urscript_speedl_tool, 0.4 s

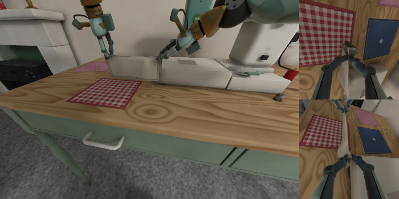R 31 61 316, -73 58 37, 19 -35 92, 0, tips 0 -4 98, 0 5 99. L -122 60 340, 5 94 34, 14 -35 93, 0, tips 0 4 97, 0 -6 97. Camera 167, 0 56 83, 100 0 0

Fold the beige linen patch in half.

speedl(in_tool([-0.139, 0.012, -0.153, -0.13, -0.13, -0.26]), a=5) # right
rq_move(255) # right
set_thumb([0.000, 0.000, 0.000]) # right
set_index([0.000, 0.000, 0.000]) # right
speedl(in_tool([-0.204, 0.005, 0.013, -0.29, -0.01, 0.01]), a=5) # left
rq_move(255) # left
set_thumb([0.000, 0.000, 0.000]) # left
set_index([0.000, 0.000, 0.000]) # left
